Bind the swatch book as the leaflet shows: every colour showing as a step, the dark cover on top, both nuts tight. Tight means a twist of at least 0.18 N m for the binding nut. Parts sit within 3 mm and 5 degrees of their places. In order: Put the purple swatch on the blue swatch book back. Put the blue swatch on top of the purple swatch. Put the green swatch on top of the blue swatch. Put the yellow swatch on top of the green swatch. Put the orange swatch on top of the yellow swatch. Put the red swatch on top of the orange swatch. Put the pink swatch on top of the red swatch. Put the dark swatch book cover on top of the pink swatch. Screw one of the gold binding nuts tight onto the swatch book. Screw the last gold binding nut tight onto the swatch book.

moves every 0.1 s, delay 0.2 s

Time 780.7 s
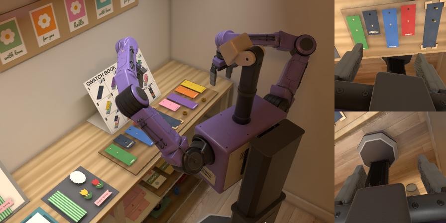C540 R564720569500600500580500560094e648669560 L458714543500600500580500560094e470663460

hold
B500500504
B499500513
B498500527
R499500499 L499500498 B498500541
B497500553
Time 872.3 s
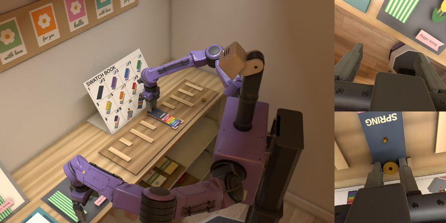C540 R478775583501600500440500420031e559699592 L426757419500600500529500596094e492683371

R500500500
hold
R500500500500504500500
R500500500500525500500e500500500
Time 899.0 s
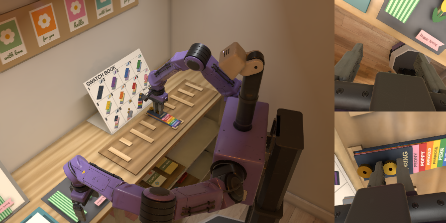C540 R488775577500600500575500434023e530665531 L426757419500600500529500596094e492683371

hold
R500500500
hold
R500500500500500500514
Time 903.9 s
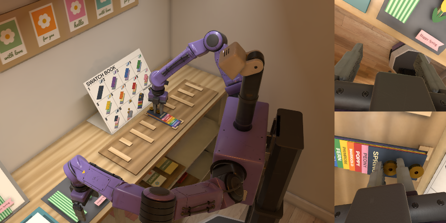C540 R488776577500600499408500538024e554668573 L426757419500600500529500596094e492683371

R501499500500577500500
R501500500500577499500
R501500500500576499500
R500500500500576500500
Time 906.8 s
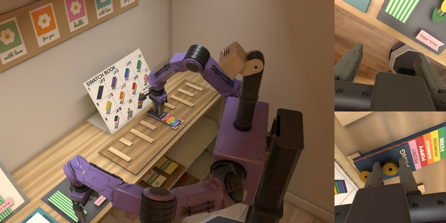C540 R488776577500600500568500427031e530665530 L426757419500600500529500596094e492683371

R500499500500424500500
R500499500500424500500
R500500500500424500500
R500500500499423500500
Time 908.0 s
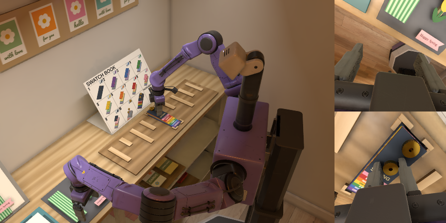C540 R488776577500600500463500593031e546663561 L426757419500600500529500596094e492683371

R500500500500424500500
R500500500500423500500e521523534
R500500500500423500500
R500500500499424500500
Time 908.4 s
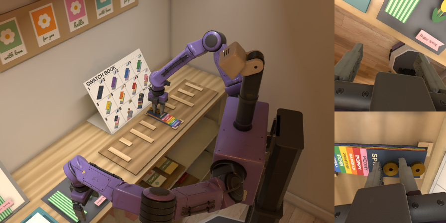C540 R488776577501600500408501540031e553668572 L426757419500600500529500596094e492683371

R500500500499424501500
R500500500499424500500
R500500500500424501500
R500500500500437500500
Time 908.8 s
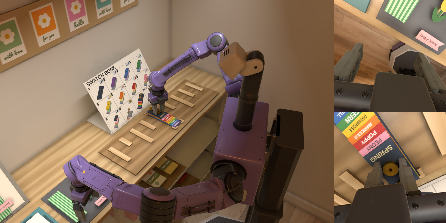C540 R488776577501600500412501453031e559677582 L426757419500600500529500596094e492683371

R500500500500461501500
R500500500500483500469
hold
hold
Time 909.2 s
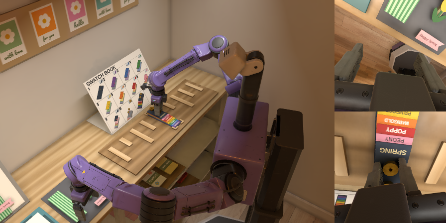C540 R488776577500600500470500405031e562683587 L426757419500600500529500596094e492683371

hold
R500500500500514500500
R500500500500538500500e496490493
R500500500500560500500
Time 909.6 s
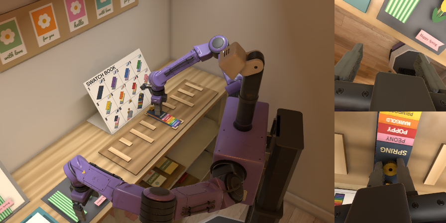C540 R488776577500600500472500404024e562684587 L426757419500600500529500596094e492683371

R500500500500572500500
R500500500500575500500
R500500500500576500500e486475476
R500500500500577499500
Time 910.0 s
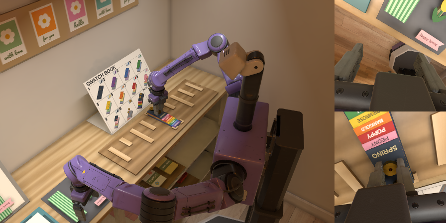C540 R488776577500600500425500433024e560679584 L426757419500600500529500596094e492683371

R500500500500577499500
R500500500500577499500
R500500501500577499500
R500500501500576499500e481483468
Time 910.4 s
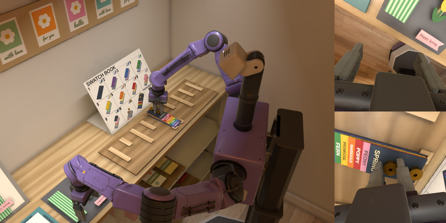C540 R488776577500600499401500517024e555670575 L426757419500600500529500596094e492683371

R500500501500576499500
R500500500500576499500
R500500500500577499500
R500500500500577499500
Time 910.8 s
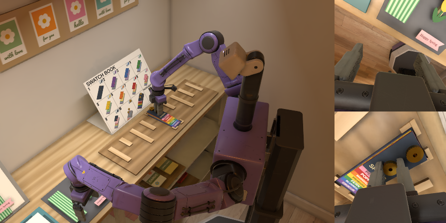C540 R488776577499600499462500592024e548664564 L426757419500600500529500596094e492683371

R501500500500577500500
R501500500500576500500
R500500500500576500500
R500500500500576499500
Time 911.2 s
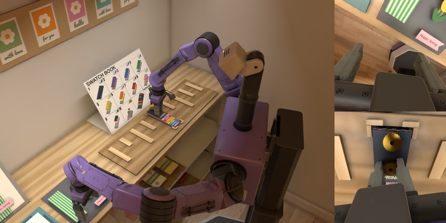C540 R488776577500600500549501587024e542661552 L426757419500600500529500596094e492683371

R500500500500577499500
R500500500500577499500
R500500500501577499500
R500500500501577499500
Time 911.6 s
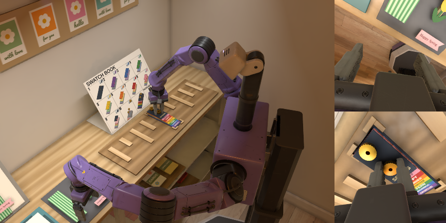C540 R488776577500600499599501517024e536662542 L426757419500600500529500596094e492683371

R500500500501578500500
R500500500500564500500
R501500500500540500500
hold
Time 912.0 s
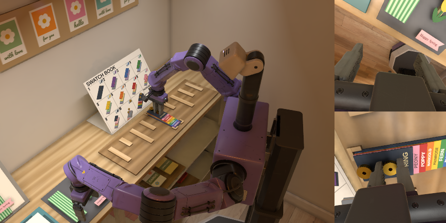C540 R488776577500600500581500442024e530664532 L426757419500600500529500596094e492683371

hold
hold
hold
R500500500500502500514
R500500500500502500512
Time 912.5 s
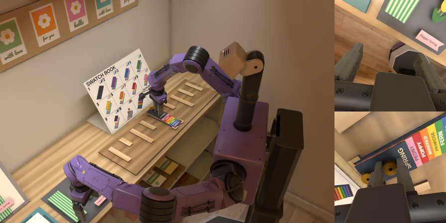C540 R488776577500600500558500418024e529666529 L426757419500600500529500596094e492683371

R500499500500501500500
hold
R500494500
R500484500
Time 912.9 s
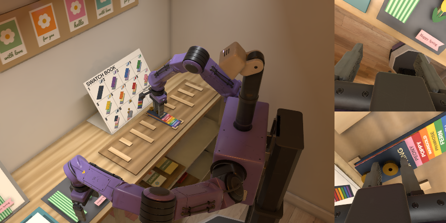C540 R488776577500600500557500418036e529666529 L426757419500600500529500596094e492683371

R501470501
R501456501
R501447501
R500442501
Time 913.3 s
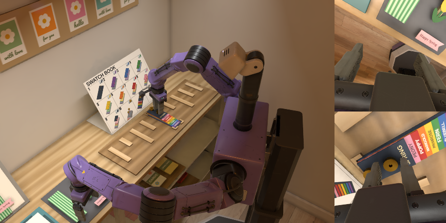C540 R488773577500600500557500418036e531664528 L426757419500600500529500596094e492683371

R501446500
R500456500
R500470499
R500484500
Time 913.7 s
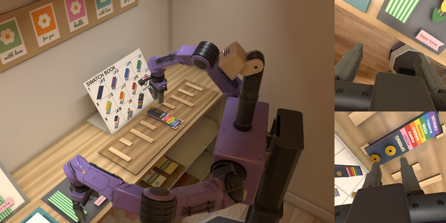C540 R488756577500600500557500418036e538657524 L426757419500600500529500596094e492683371

hold
hold
hold
hold
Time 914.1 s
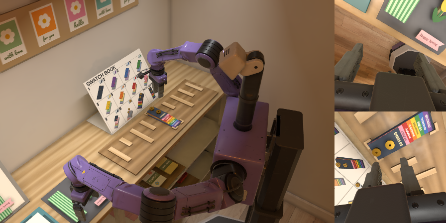C540 R488746577500600500557500418036e541655522 L426757419500600500529500596094e492683371

hold
hold
hold
hold
